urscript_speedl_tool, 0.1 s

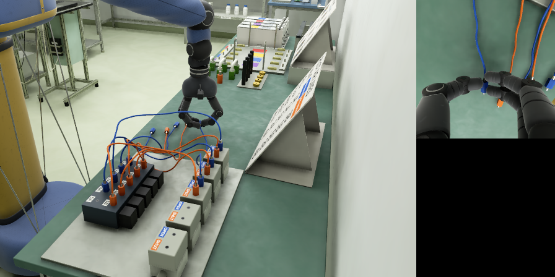R -16 583 1121, 2 100 0, -100 2 0, 3, tips 0 -16 159, 15 7 161, -15 12 161. Camera 622, 1 49 87, 100 -2 0

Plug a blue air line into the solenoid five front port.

speedl(in_tool([0.037, 0.017, -0.186, 0.40, -0.13, 0.50]), a=5)
rq_move(255)
set_thumb([0.000, 0.010, 0.000])
set_index([0.000, -0.011, 0.000])
set_middle([0.000, -0.010, -0.009])
